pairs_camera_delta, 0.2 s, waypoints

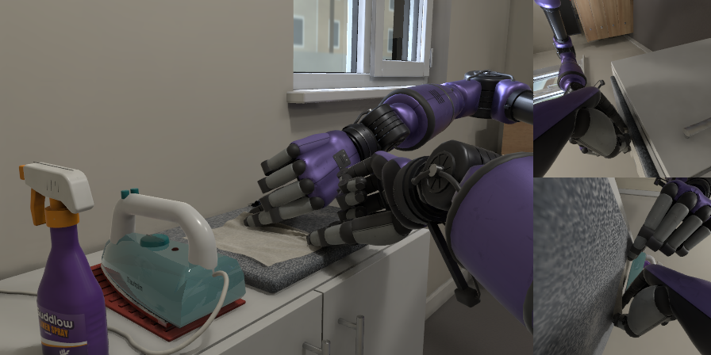R -21 78 970, -86 44 27, -21 20 -96, 1, tips 26 62 216, 28 100 217, 11 77 112, -17 72 100, -38 72 91. L 99 103 850, -77 34 55, -52 18 -84, 0, tips 27 -68 215, 29 -99 217, 11 -76 120, -17 -71 107, -37 -70 97. Camera 1112, -1 -98 -20

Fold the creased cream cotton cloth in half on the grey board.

R: position x=-1 y=+3 z=+1 rotation rx=+0.1 ry=+0.1 rz=-0.2 grip=+8 thumb thumb_x=+0 thumb_y=-5 thumb_z=+1 index index_x=-1 index_y=+7 index_z=+2 middle middle_x=-1 middle_y=-1 middle_z=+9 ring ring_x=+0 ring_y=-1 ring_z=+8 little little_x=+2 little_y=-3 little_z=+11 | L: position x=+0 y=+2 z=+0 rotation rx=-0.2 ry=+0.0 rz=-0.1 thumb thumb_x=+0 thumb_y=+1 thumb_z=+1 index index_x=-1 index_y=-1 index_z=+1 middle middle_x=+0 middle_y=+0 middle_z=-5 ring ring_x=+0 ring_y=-1 ring_z=-5 little little_x=+0 little_y=-1 little_z=-4
